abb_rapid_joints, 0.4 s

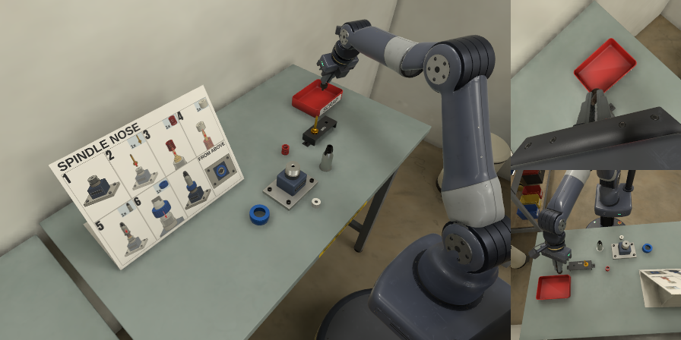R joints 19 44 56 0 53 -1, 682 -216 157, 43 -15 -89, -32 -95 0, 7. Torso joints 455. Base. Camera 66 616 800, 52 -44 -73, -65 -76 0
MoveAbsJ [19.3,43.7,56.3,0.4,52.8,-0.9], vmax, fine, tool0;
g_MoveTo 7.4;
Set_torso [455.0];
Set_base [0.0,0.0,0.0];

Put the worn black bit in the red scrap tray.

MoveAbsJ [21.6,49.2,49.8,0.2,52.2,-0.1], vmax, fine, tool0;
g_MoveTo 0.3;
Set_base [-0.1,0.2,0.0];
